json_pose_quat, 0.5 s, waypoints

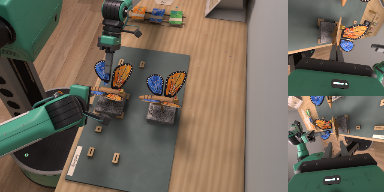R 414 -278 221, -6 71 -70, 2 -71 -71, 26. L 401 -85 148, 2 -64 -77, 4 -77 64, 2. Camera 738 -798 1015, -17 58 -80, 97 26 -1
{"right": {"position": [0.414, -0.278, 0.221], "rotation": [0.383, -0.923, -0.021, 0.024], "gripper": 0.026}, "left": {"position": [0.401, -0.085, 0.148], "rotation": [0.342, 0.939, 0.021, 0.001], "gripper": 0.002}}

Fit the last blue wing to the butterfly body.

{"left": {"position": [0.401, -0.087, 0.145], "rotation": [0.342, 0.940, 0.023, 0.001], "gripper": 0.000}}
